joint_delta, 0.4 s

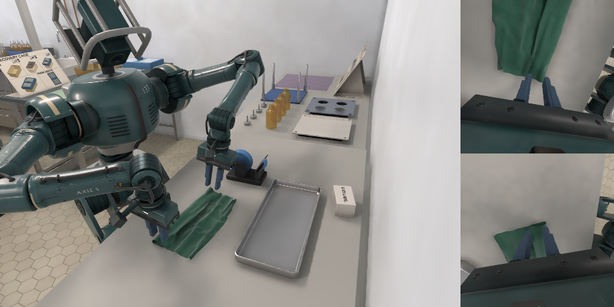R joints 89 47 -90 103 101 -90 -45, 427 -184 922, -17 10 -98, -97 -20 15, 24. L joints 109 29 -113 109 -69 64 -6, 389 58 923, -11 -17 -98, -97 -21 14, 23. Torso joints 357. Base. Camera 933 -485 1440, -57 67 -48, 77 63 -5

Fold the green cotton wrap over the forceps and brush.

R507541491609421532581500 L535458478555435501580500 B500500500
